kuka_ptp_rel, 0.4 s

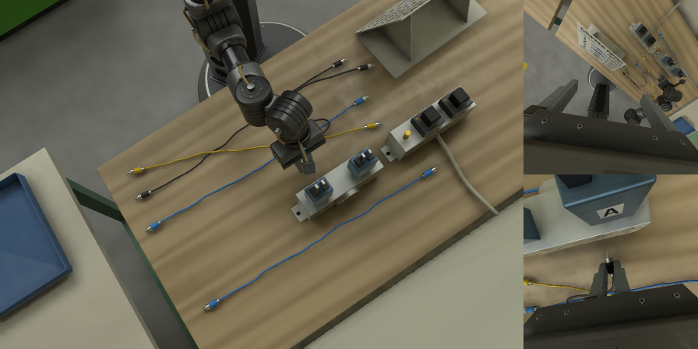R joints -1 -4 36 108 -35 -90 26, 396 -419 42, 23 -12 -97, -47 -88 0, 12. L joints 147 -3 -122 93 -49 55 -169, 457 1 571, 0 0 -100, 0 -100 0, 110. Torso joints 941. Base. Camera 535 -691 1111, -19 18 -96, 87 48 -8

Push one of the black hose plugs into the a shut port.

R: PTP_REL {A1 0.50, A2 0.52, A3 -0.36, A4 -0.71, A5 0.18, A6 -0.01, A7 0.23}
R: GRIP(0.2)
